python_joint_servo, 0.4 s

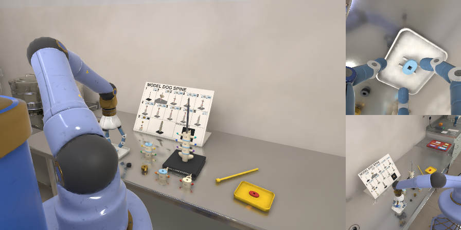R joints -48 54 -46 90 45 56 6, 550 158 52, -1 0 -100, 95 -32 0, 58, tips 0 -37 147, 32 19 147, -32 19 147. Torso joints 530. Base. Camera -270 -190 525, 93 8 -35, 10 -99 4
arm.servo_j([-0.838, 0.946, -0.803, 1.578, 0.784, 0.972, 0.098])
arm.gripper.move(0.058)
arm.move_thumb(0.000, -0.037, 0.147)
arm.move_index(0.032, 0.019, 0.147)
arm.move_middle(-0.032, 0.019, 0.147)
torso.move(0.530)
base.move(0.000, 0.000, 0.000)

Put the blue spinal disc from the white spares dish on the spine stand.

arm.servo_j([-0.834, 0.953, -0.793, 1.584, 0.793, 0.956, 0.091])
arm.move_middle(-0.032, 0.018, 0.147)
